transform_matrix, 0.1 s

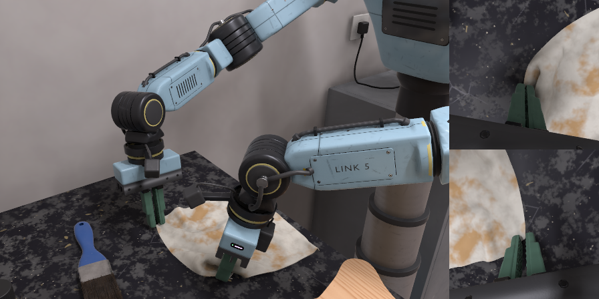R 584 -151 897, 1 17 -99, 100 -8 0, 8. L 560 36 898, 19 -21 -96, -75 -66 0, 1. Camera 855 443 1379, -52 -72 -46, -81 59 0
right matrix: 0.078 0.997 0.011 0.584 0.983 -0.079 0.166 -0.151 0.166 -0.002 -0.986 0.897; gripper: 0.008
left matrix: 0.635 -0.750 0.187 0.560 -0.719 -0.662 -0.212 0.036 0.283 0.000 -0.959 0.898; gripper: 0.001

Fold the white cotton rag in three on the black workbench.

right matrix: 0.080 0.997 0.010 0.585 0.983 -0.080 0.165 -0.152 0.165 -0.003 -0.986 0.910; gripper: 0.014
left matrix: 0.596 -0.784 0.176 0.566 -0.752 -0.621 -0.223 0.037 0.284 0.001 -0.959 0.913
